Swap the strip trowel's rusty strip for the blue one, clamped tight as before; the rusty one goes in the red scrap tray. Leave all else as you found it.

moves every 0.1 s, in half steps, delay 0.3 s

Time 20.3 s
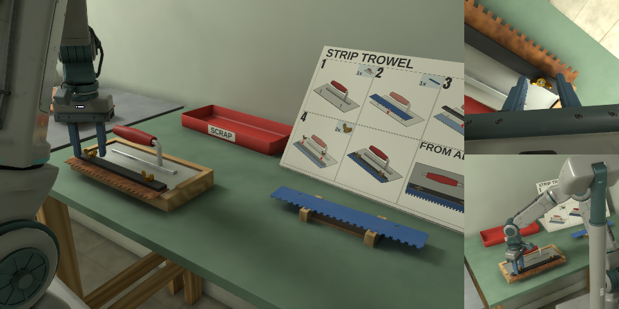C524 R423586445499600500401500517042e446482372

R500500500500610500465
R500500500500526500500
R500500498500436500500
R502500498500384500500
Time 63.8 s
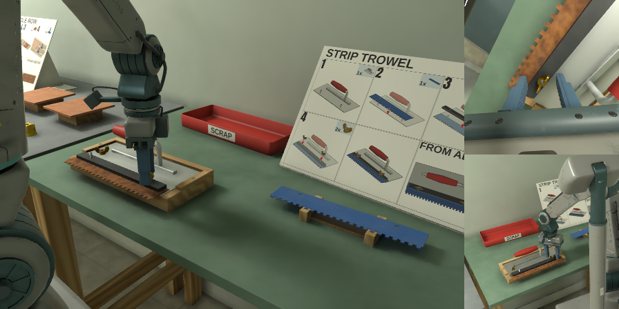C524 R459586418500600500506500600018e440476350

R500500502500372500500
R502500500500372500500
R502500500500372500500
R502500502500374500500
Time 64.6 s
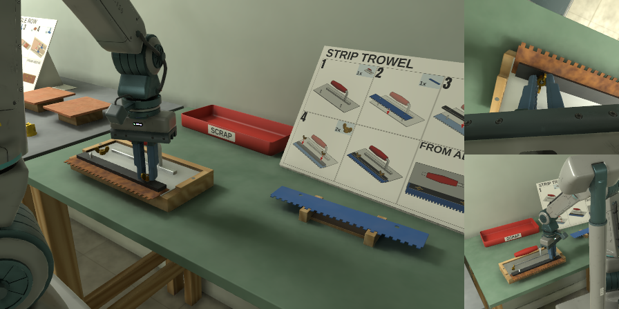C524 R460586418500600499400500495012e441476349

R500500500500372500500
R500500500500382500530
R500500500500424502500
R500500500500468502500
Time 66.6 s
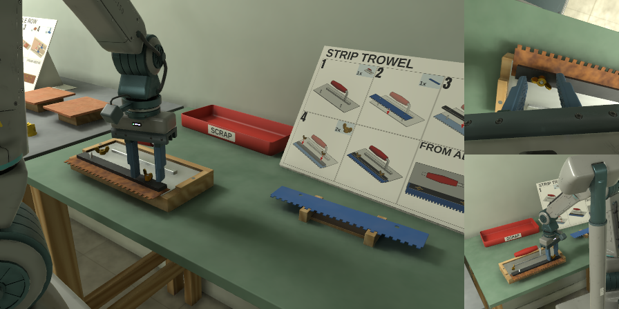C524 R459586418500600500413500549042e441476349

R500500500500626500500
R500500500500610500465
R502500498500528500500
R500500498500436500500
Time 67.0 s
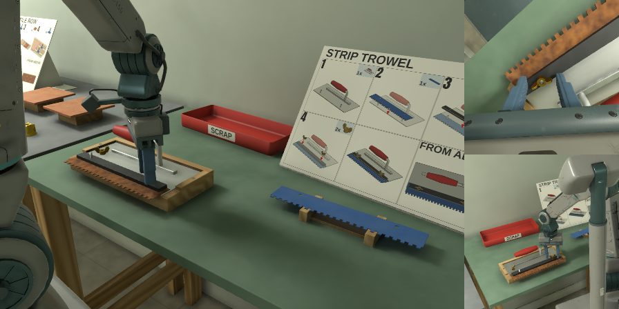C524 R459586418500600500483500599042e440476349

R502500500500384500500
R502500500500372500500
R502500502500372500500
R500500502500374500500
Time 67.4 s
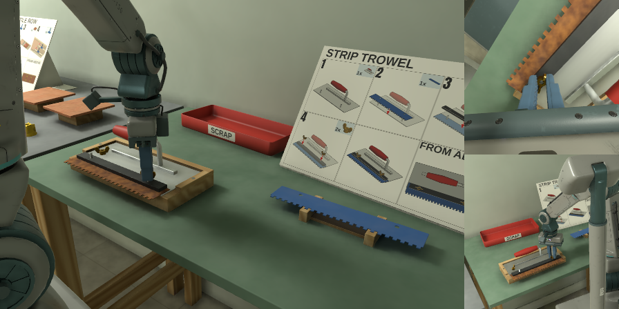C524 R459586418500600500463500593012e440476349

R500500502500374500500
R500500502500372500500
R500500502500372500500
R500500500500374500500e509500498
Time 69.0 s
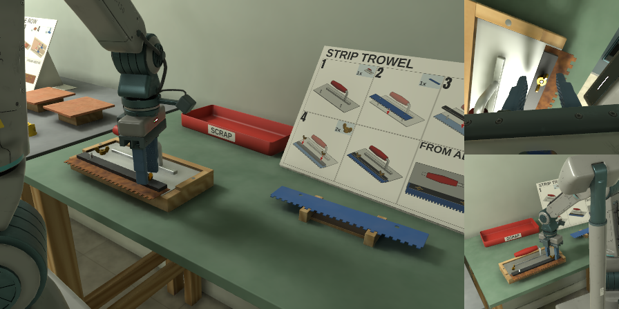C524 R460586418500600499470500404042e442476349

R500500500500626500500
R500500500500626500500
R500500500500626500500
R502498500500628500500
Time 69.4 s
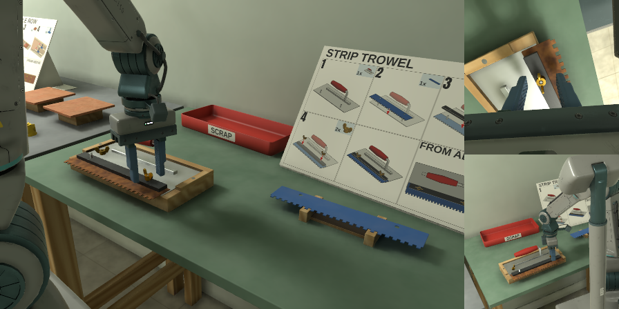C524 R460586418500600499408500461042e441476349

R500500500500628500500
R500500500500626500500
R498500500500626500500
R500500500500626500500
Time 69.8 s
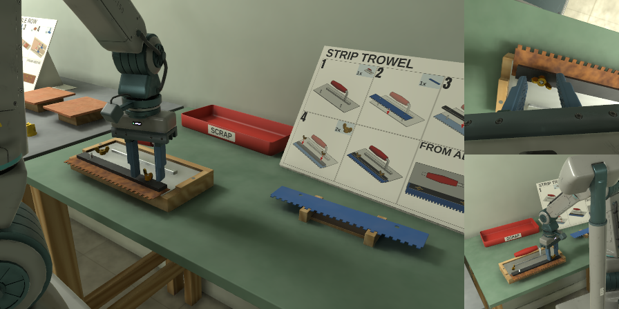C524 R460585418500600500413500549042e440476349

R500500500500626500500
R500500502500610500465
R500500500500528500500
R500500500500436500500
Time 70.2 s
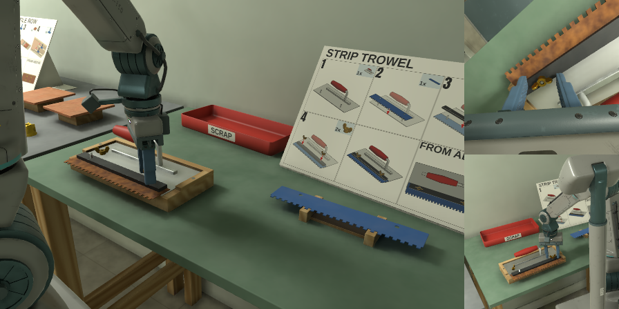C524 R460586418500600500483500599042e440476349

R500500500500384500500
R500500500500372500500
R500500500500372500500
R500500502500374500500
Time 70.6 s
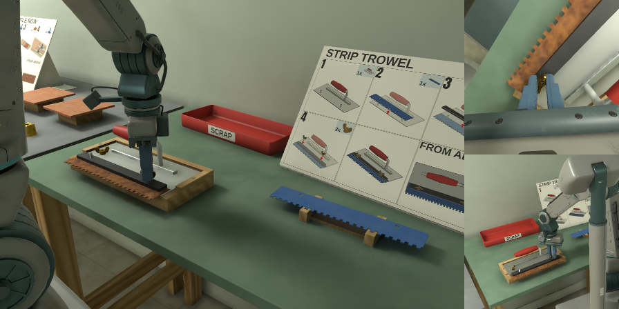C524 R459586418500600500463500593012e440476349

R500500502500374500500
R500500502500372500500
R500500502500372500500
R500500502500374502500e511500498
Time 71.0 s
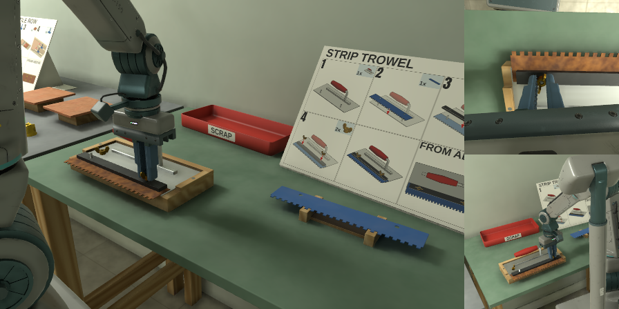C524 R460585418500600499404500529012e440476349

R500500502500374502500
R500502502500374502500
R500502502502372500500
R500502502502382500530
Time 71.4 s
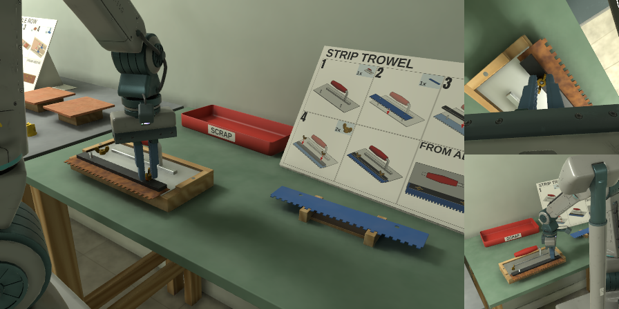C524 R460585418500600499418499443012e441476349

R500502502500424500500
R500500500500468500500
hold
hold
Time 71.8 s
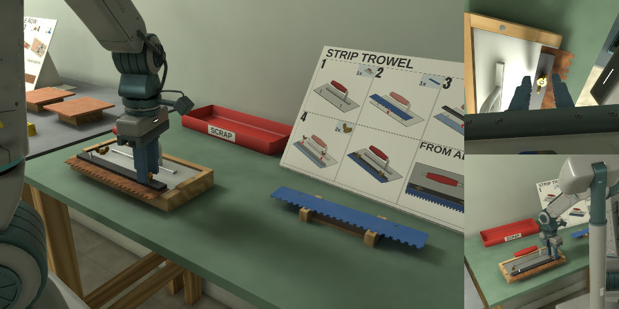C524 R460586418500600500480500402042e442476349

hold
R500500498500552500500
R500500498500600500500
R500500500500624500500
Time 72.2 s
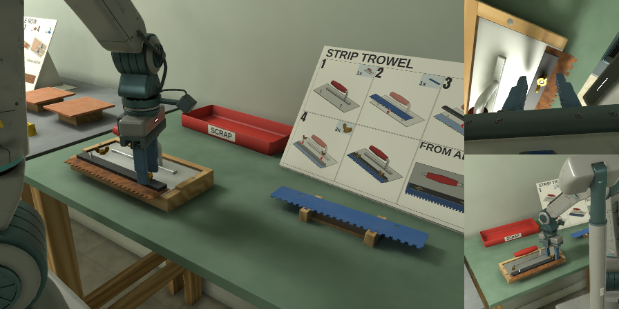C524 R460586418500600500483500401042e442476349

R500500500500626500500
R500500500500628500500
R500500498500628500500
R500498500500626500500
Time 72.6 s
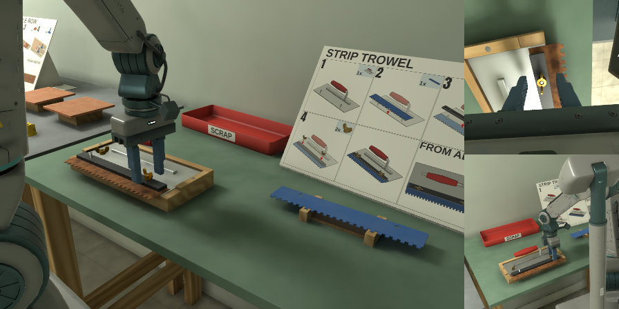C524 R460586418500600500419500442042e441476349

R500498500500626500500
R500500500500626500500
R502500500500626500500
R500500500500626500500
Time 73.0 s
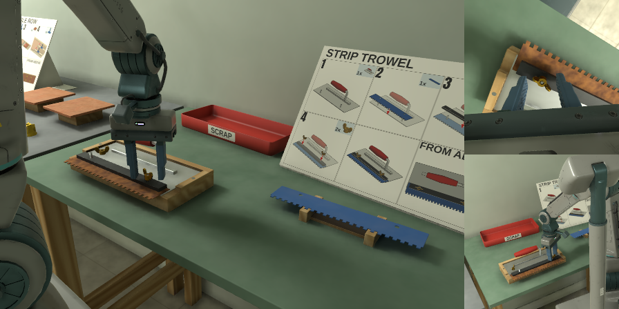C524 R460585418500600500404500528042e440476349

R500500500500626500500
R500500500500626500500
R500500500500610500465
R498500500500528500500
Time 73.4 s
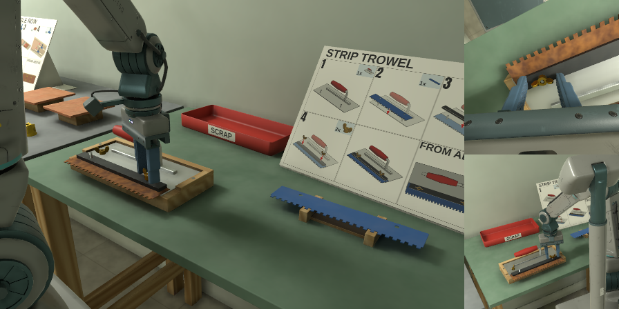C524 R460585418500600500461500592042e440476349

R498500500502436500500
R498500500500384500500
R500500500500372500500
R500500500500372500500
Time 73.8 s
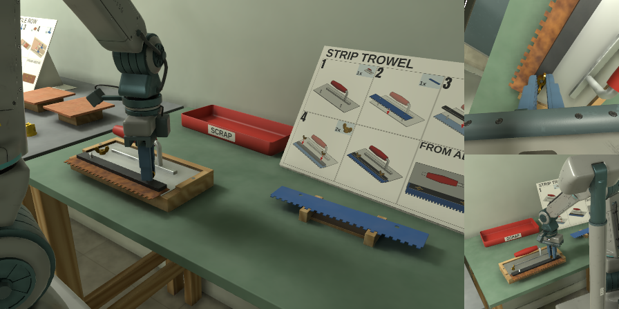C524 R460585418500600500485500599012e440476349

R500500498500374500500
R500502498500374500500
R500502498500374500500
R500502498500372500500e511502498
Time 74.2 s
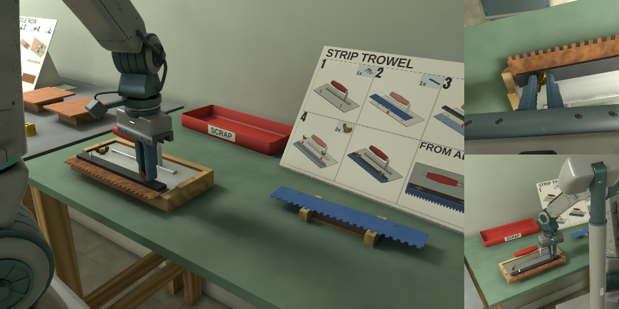C524 R460585418500600500413500549012e440476349

R500502498500372500500
R502502498500374500500
R500502498500374500500
R500502498500374500500
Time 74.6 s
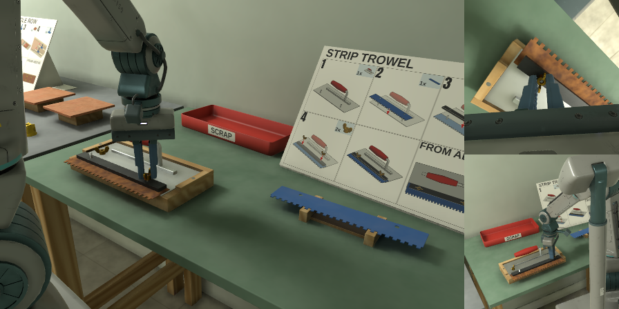C524 R460585418500600500407500463012e441476349

R502502498500382500530
R502502500500422500500
R500502500
R498500500500494498500
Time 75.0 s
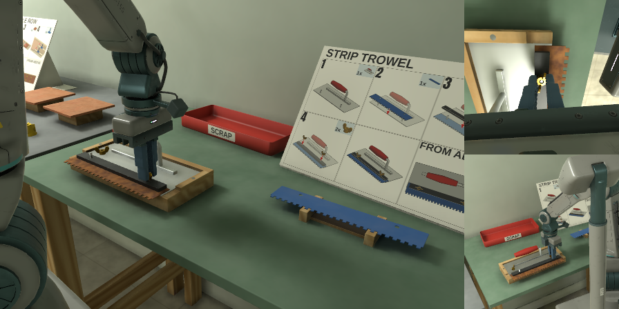C524 R460585418500600500469500405027e442476349

hold
hold
hold
R500500500500550500500
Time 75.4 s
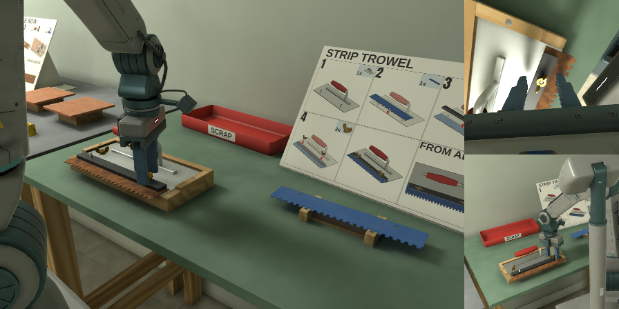C524 R460586418500600500483500401042e441476349

R500500502500600500500
R500500502500626500500
R500500500500626500500
R500500500500626500500
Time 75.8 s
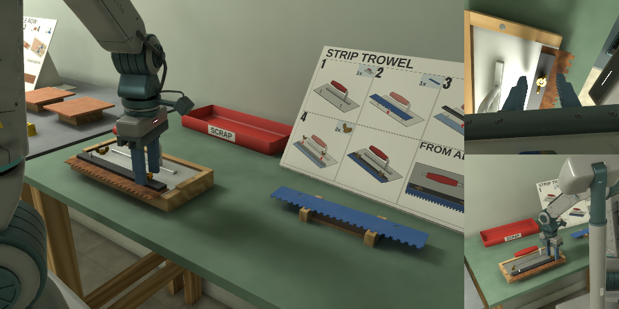C524 R460586418500600500452500412042e441476349

R500500500500626500500
R502498500500628500500
R502498498500628500500
R500500500500626500500
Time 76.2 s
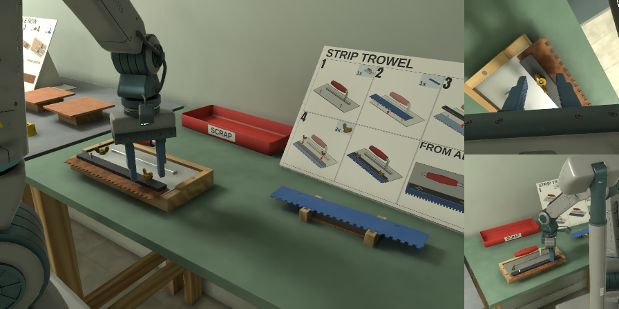C524 R460586418500600500401500483042e441476349

R500500500500626500500
R500500500500626500500
R500498500500626500500
R500498500500626500500
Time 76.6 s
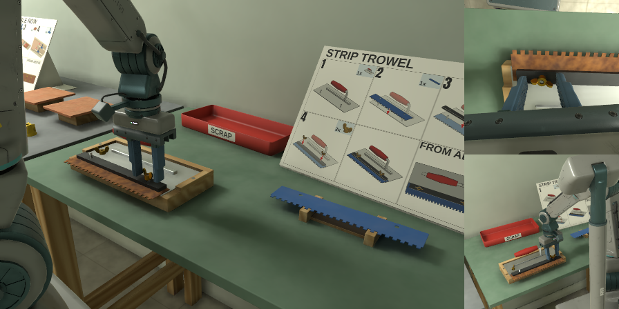C524 R460586418500600500425500566042e441476349

R500498500500610500465
R500500498500528500500
R502502500502438500500
R500502500502388500500
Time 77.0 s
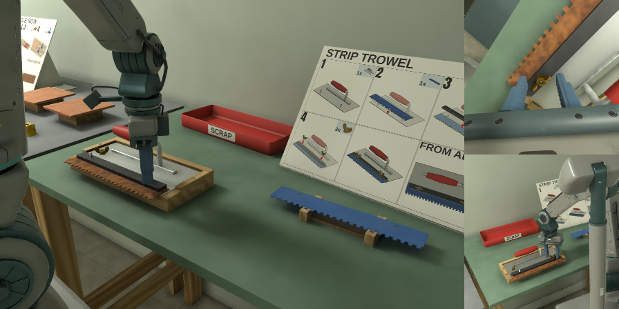C524 R460585418500600500502500600024e440476349

R500502500500376500500
R500502500500374500500
R500502500500374500500
R500502500500376500500
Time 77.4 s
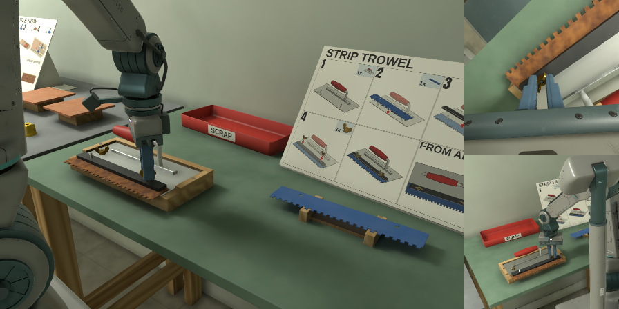C524 R460585418500600500445500584012e440476349

R500502500500376500500
R502502500500376500500
R502502500500376500500
R502502500500376500500e511500498
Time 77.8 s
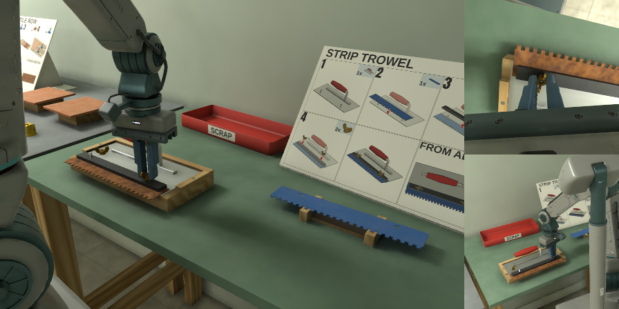C524 R460585418500600500401500511012e440476349

R500502500500374500500
R500502500500374500500
R500502500500376500500
R500502500500376500500
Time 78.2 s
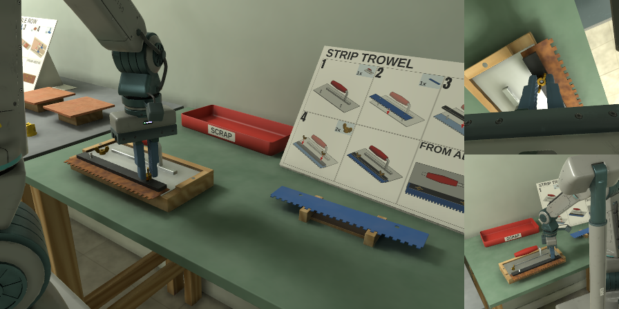C524 R460585418500600499428499431012e441476349

R500502500500376500500
R500502500500376500500
R500502498500384500500
R498500498500424500500
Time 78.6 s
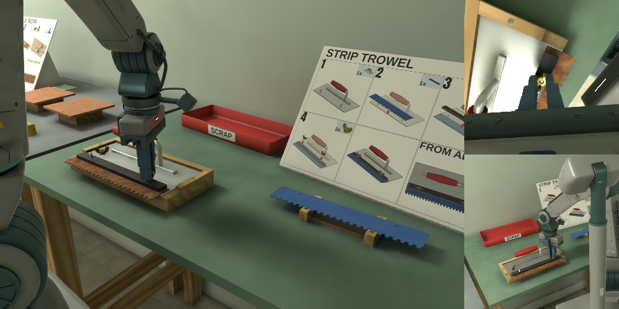C524 R460585418500600499507499400012e442476349

R500498500
R500498500500494500500
R500498500
hold
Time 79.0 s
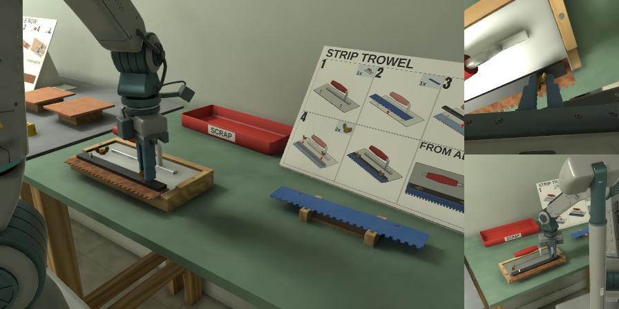C524 R460585418501600500559499419012e441476348

hold
R502488502500498500500
R507480507500492500500
R518488520500474500500
R529506530500458502500
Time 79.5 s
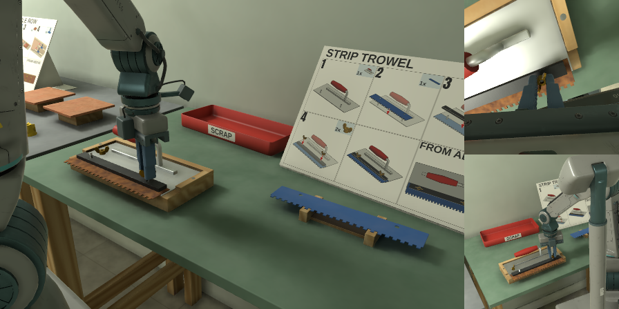C524 R460584418501600500560499420012e441476348

R529526530500458502500e574514527
R518538522500470500500e566516526
R508532512502484498500e544512517
R503518505e518506510
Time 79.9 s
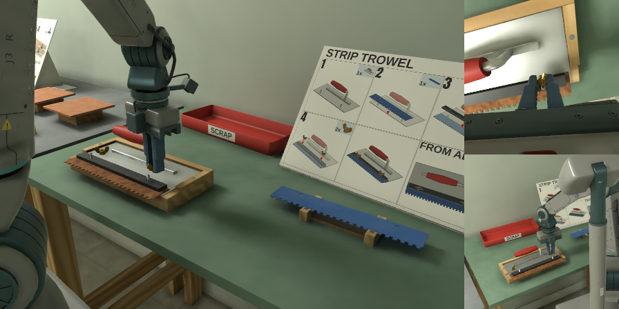C524 R464585423500600499577500436012e450477352

R502506500e505502503
Re502502502
hold
hold
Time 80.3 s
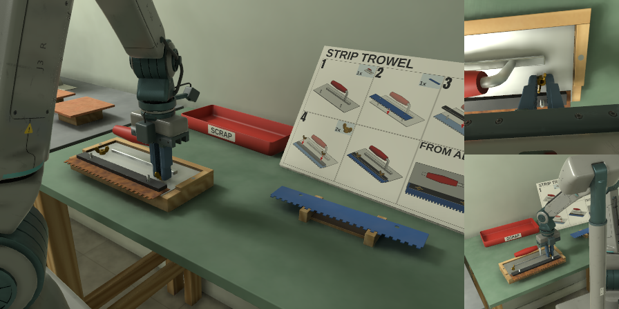C524 R465589425501600500581500442012e455479354

R500500500
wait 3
R500500500500500500514
R500500500500500500512
hold
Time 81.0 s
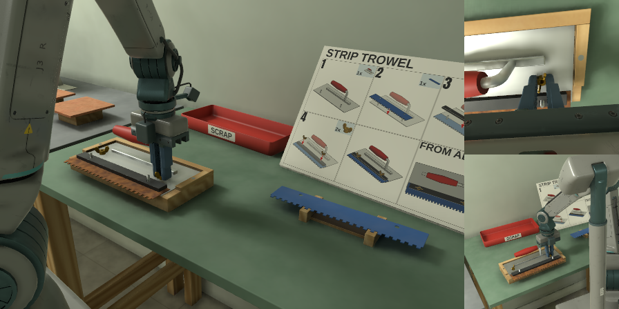C524 R465589425500600500581500441012e455479354

hold
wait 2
R498478498
R497458493500506500500
R487448483500530500500
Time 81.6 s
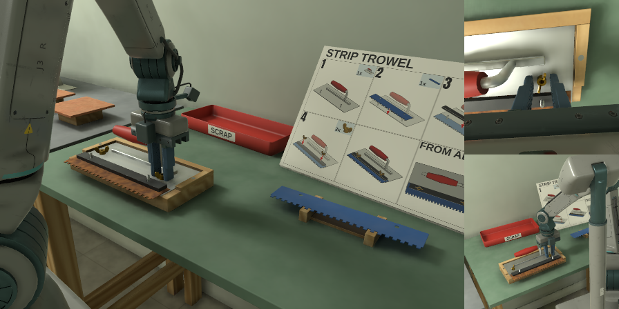C524 R465589425500600500581500441024e455479354

R477456475498560502504
R466470479498584500500
R461484492500598500500
R458496508500608500500
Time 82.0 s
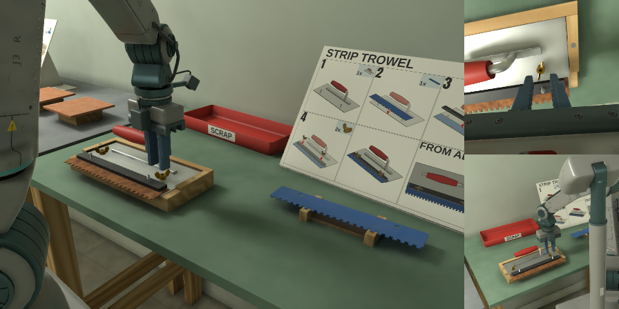C524 R463580422500600500567500426026e444476349

R455500520500612500503
R456502524500608500500
R461502523500600500500
R470502518500580502500
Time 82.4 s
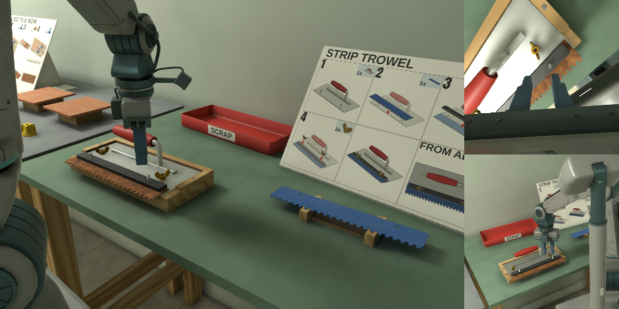C524 R454578423500600500500500400031e439475348

R479500512500556502500
R491500506500528500500
R498500502500510500500
hold
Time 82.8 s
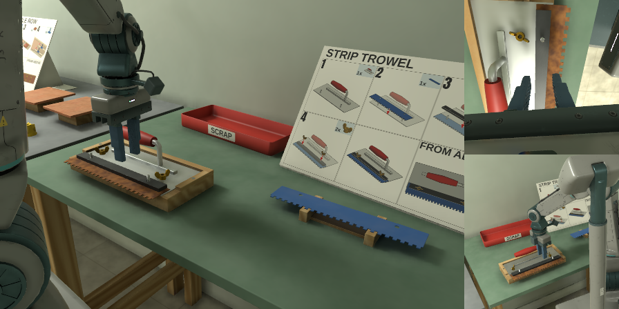C524 R448578426500600499445499416031e441476350

hold
R500520500
R500540498
R500550498
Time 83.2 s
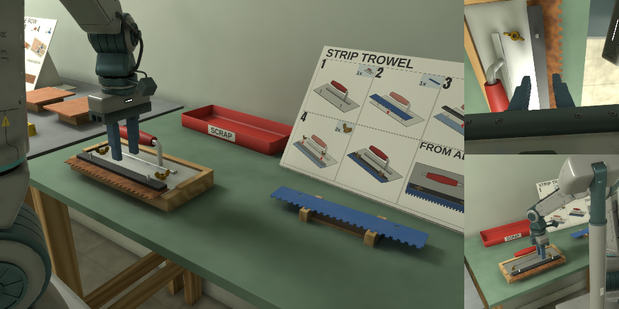C524 R447578427500600499441499419031e441476351

R502544500
R502532500
R502518500
hold
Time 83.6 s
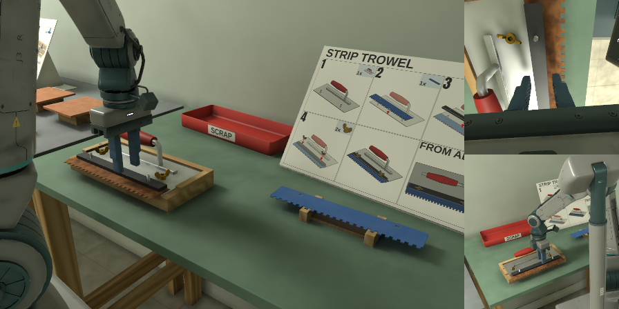C524 R448587426500600499441499419031e447477355

hold
hold
R500500500500500500480
hold
hold
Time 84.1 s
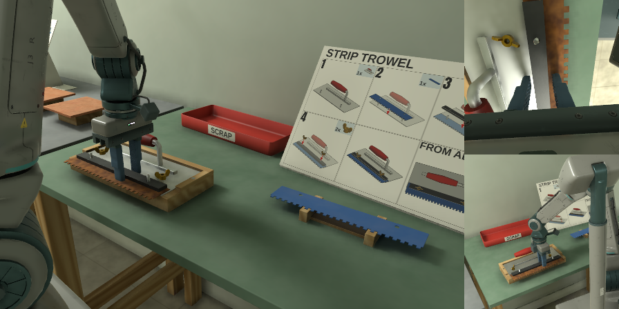C524 R448589426500600499442499419031e448478356

hold
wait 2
R500480500
R502458498
R501448496
